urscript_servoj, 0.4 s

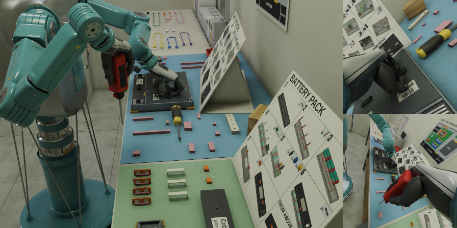R joints 3 63 49 118 111 -102 -23, 335 -395 239, -2 15 -99, 62 78 10, 35, tips 14 13 124, 20 63 125, 6 64 125. L joints 80 -3 -92 90 33 -92 94, 474 -101 27, 0 0 -100, -100 0 0, 12, tips 17 -27 106, 18 -66 107, 6 -43 75. Torso joints 246. Base. Camera 451 -1414 624, 2 89 -45, 100 -5 -5
servoj([0.0493, 1.0998, 0.8475, 2.0564, 1.9445, -1.7865, -0.4075]) # right
rq_move(161) # right
set_thumb([0.014, 0.013, 0.124]) # right
set_index([0.020, 0.063, 0.125]) # right
set_middle([0.006, 0.064, 0.125]) # right
servoj([1.3974, -0.0581, -1.6132, 1.5788, 0.5763, -1.6022, 1.6491]) # left
rq_move(223) # left
set_thumb([0.017, -0.027, 0.106]) # left
set_index([0.018, -0.066, 0.107]) # left
set_middle([0.006, -0.043, 0.075]) # left
set_torso([0.246])
set_base([0.000, 0.000, 0.0000])

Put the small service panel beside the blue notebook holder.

servoj([0.0505, 1.1034, 0.8477, 2.0560, 1.9468, -1.7864, -0.4052]) # right
rq_move(201) # right
set_thumb([0.019, 0.057, 0.110]) # right
set_index([0.020, 0.034, 0.111]) # right
set_middle([0.005, 0.050, 0.119]) # right
servoj([1.3953, -0.0576, -1.6155, 1.5787, 0.5755, -1.6010, 1.6495]) # left
rq_move(236) # left
set_thumb([0.017, -0.032, 0.105]) # left
set_index([0.018, -0.062, 0.106]) # left
set_middle([0.006, -0.043, 0.073]) # left
set_base([0.000, 0.000, 0.0001])
